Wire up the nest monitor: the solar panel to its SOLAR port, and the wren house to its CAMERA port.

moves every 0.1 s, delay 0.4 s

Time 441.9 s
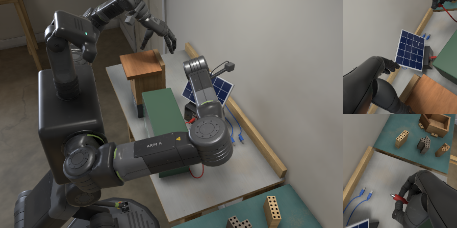C545 R535706453521585548526542413002t518534606i518557608m507544567r490542560l478540554e521653376 L483683519494600506401493514096t515512623i521394624m504394625r487393622l472396602e413679561

R489493505 L497499497500503501500
R494496501
R498498499
L500499498500501500500
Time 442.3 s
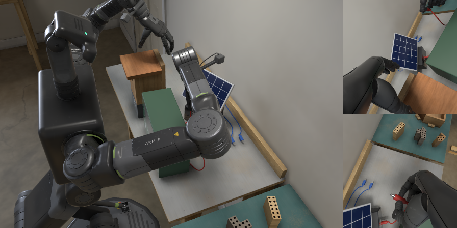C545 R526701458521582553523549416002t518534606i518557608m507544567r490542560l478540554e519651379 L481683518492600506403491524096t515512623i521394624m504394625r487393622l472396602e413679561

hold
L499499499500500500500
hold
R500499499501501500500
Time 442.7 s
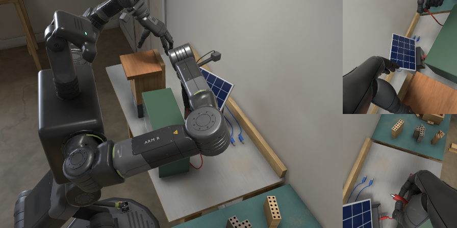C545 R525700459521582554523549416002t518534606i518557608m507544567r490542560l478540554e519650380 L480683518492599506404491525096t515512623i521394624m504394625r487393622l472396602e413679561

hold
R500499499500500500500
hold
hold
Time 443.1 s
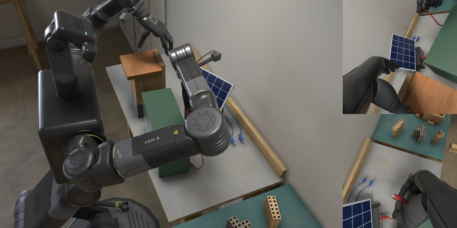C545 R525700459521582554522550416002t518534606i518557608m507544567r490542560l478540554e519650380 L480683518492599506404491525096t515512623i521394624m504394625r487393622l472396602e413679561

R499499498 B499502500
B494511500
B487525500
B480537500
B476544501
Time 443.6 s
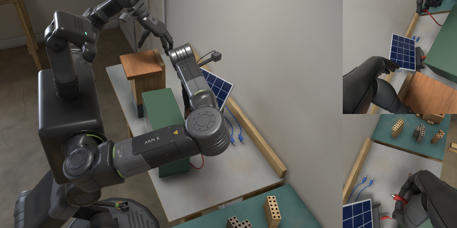C545 R525700459521582554522549416002t518534606i518557608m507544567r490542560l478540554e519650380 L480683518492599506404490525096t515512623i521394624m504394625r487393622l472396602e413679562

B475546501
B478541500
B484530500
B492516500
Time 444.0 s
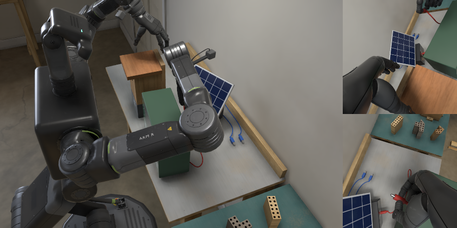C545 R514700470521582554522550416002t518534606i518557608m507544567r490542560l478540554e508650392 L469683529492599506404490525096t515512623i521394624m504394625r487393622l472396602e400678573

L506498493 B494505500
B486501500
B473502500
B460505500
